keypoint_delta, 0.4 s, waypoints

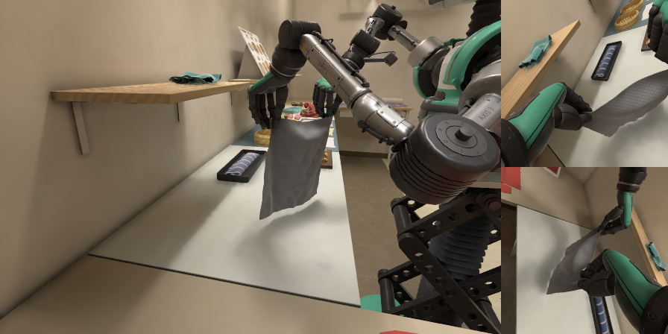R 226 125 803, -8 98 16, -83 3 -56, 0, tips 15 41 125, 20 51 126, 5 49 126, -12 47 122, -28 49 109. L 56 123 692, 3 100 9, 54 6 -84, 0, tips 15 -40 125, 23 -50 126, 4 -48 126, -13 -47 122, -28 -49 109. Base. Camera 406, 0 33 94, 100 0 0

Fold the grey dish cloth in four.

R495498499527503479513504486t502521491i499486494m500493496r500500500 L504502488504500495499500502t502478491i497514494m500506496r500500500l500500500 B500500500
